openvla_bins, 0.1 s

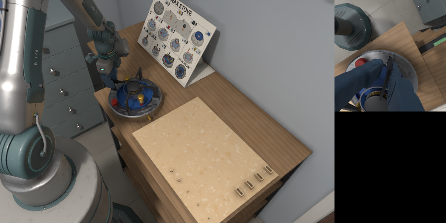R -225 -124 1105, 0 62 79, 23 -76 60, 16. Camera 893, -1 -62 -78

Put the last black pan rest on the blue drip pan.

128 128 128 128 128 128 45
